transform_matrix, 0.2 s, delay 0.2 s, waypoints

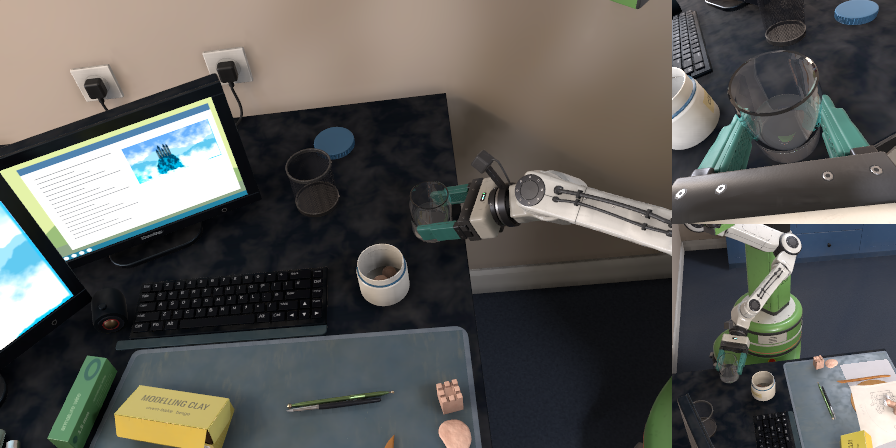R 600 348 42, 83 37 -43, 41 -91 1, 68. Camera 30 923 993, 55 -36 -75, -69 -71 -16
matrix: 0.385 0.411 0.826 0.600 0.180 -0.912 0.369 0.348 0.905 0.006 -0.425 0.042; gripper: 0.068

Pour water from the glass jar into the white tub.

matrix: 0.411 0.469 0.782 0.600 0.250 -0.883 0.398 0.355 0.877 0.032 -0.480 0.072; gripper: 0.058
